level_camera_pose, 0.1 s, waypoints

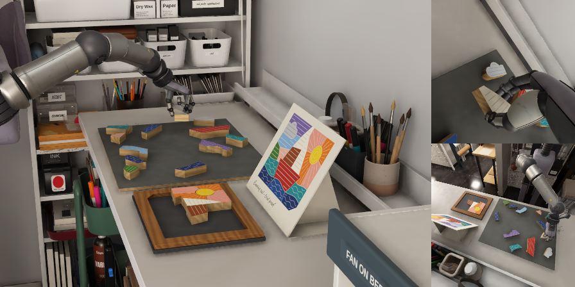R -113 608 2094, 0 100 1, 93 0 37, 27, tips 13 19 104, 20 58 105, 5 60 105, -9 34 49. Base. Camera 675, 0 32 95, 100 0 0
R472652774500600501593500537027t500500500i500500500m500500500r500500500 B500500500

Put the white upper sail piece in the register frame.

R474650761498600503596501527013t501511497i499496499m500495498r500500499
